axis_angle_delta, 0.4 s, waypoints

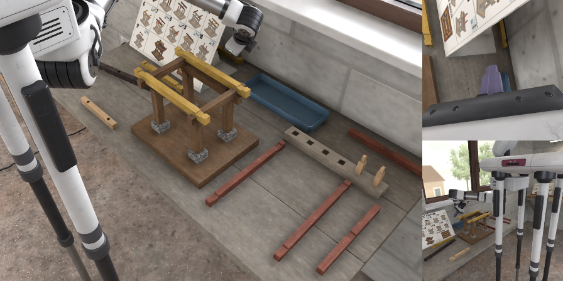R 825 69 174, 37 49 -79, 90 2 43, 0. Base. Camera -31 -699 925, 48 51 -72, 72 -70 -1

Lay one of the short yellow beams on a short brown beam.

position: 10.3 8.1 -8.9; rotation: 0.81 -0.57 0.16 6.5; gripper: 0.0
base: 0.0 0.0 0.0
